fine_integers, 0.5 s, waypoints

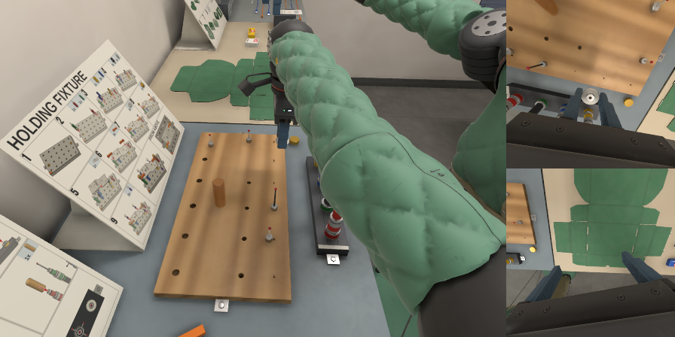R 528 -612 273, 0 0 -100, 0 -100 0, 110. L 607 -196 102, 1 0 -100, -25 -97 0, 31. Base. Camera 798 336 516, -17 -72 -67, -98 22 1
52792,-61187,27323,-31392,-1,43,11000,60733,-19560,10208,31143,-3952,175,3064,0,0,0

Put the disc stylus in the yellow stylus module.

52761,-61189,27355,-31389,-1,45,11000,51381,-18744,12218,31160,-4071,31,0,3,1,-2
